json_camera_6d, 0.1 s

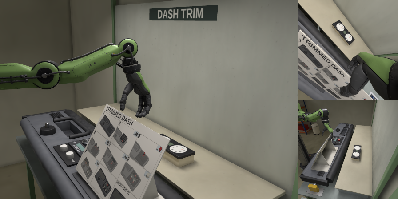R -65 40 999, -26 94 -23, 69 35 63, 63, tips 15 8 124, 21 85 125, 4 86 125, -12 87 122. Base. Camera 1505, 1 -96 -27
{"arm": {"position": [-0.065, 0.040, 0.999], "rotation": [-0.672, -0.007, 0.741, 0.692, 0.352, 0.630], "gripper": 0.063, "thumb": [0.015, 0.008, 0.124], "index": [0.021, 0.085, 0.125], "middle": [0.004, 0.086, 0.125], "ring": [-0.012, 0.087, 0.122]}, "base": [0.000, 0.000, 0.000]}

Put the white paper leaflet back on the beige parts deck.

{"arm": {"position": [-0.066, 0.061, 1.005], "rotation": [-0.671, -0.005, 0.741, 0.695, 0.344, 0.631], "gripper": 0.063, "thumb": [0.015, 0.008, 0.124], "index": [0.021, 0.085, 0.125], "middle": [0.004, 0.086, 0.125], "ring": [-0.012, 0.087, 0.122]}, "base": [0.000, 0.000, 0.000]}
